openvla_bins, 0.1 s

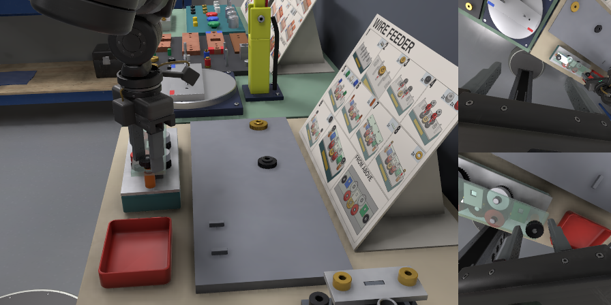R -136 10 851, 1 88 47, 66 35 -67, 45. L -174 -470 1015, 2 88 47, 38 43 -82, 110. Camera 504, -2 -88 -47

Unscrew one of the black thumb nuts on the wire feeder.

127 128 129 127 150 138 103 128 128 128 128 128 128 255
